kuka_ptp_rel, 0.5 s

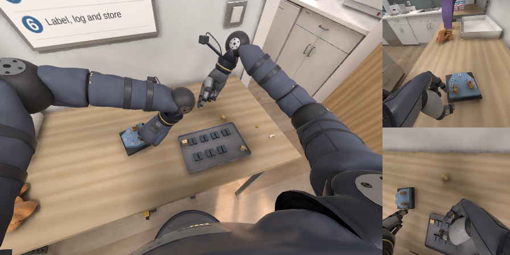R joints 55 39 -41 89 89 -101 64, 500 -156 144, -64 56 -52, 64 2 -77, 11, tips 15 28 124, 15 66 126, 7 44 74, -10 40 66, -21 39 60. L joints 96 2 -113 95 -88 105 42, 462 50 80, 45 12 -88, 50 -85 14, 17, tips 15 -24 124, 15 -69 125, 6 -43 73, -10 -40 64, -22 -40 57. Torso joints 730. Base. Camera 121 -18 551, 56 -15 -81, -26 -97 0

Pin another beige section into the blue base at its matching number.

R: PTP_REL {A1 0.17, A2 -0.37, A3 -0.17, A4 -0.52, A5 0.04, A6 -0.26, A7 0.07}
R: GRIP(11.0)
L: PTP_REL {A1 -5.75, A2 1.34, A3 10.04, A4 -13.26, A5 15.27, A6 -3.08, A7 7.54}
L: GRIP(16.8)
L: SET_ring({ring_x 0.0, ring_y -0.6, ring_z 1.2})
L: SET_little({little_x 0.4, little_y 0.5, little_z 2.4})
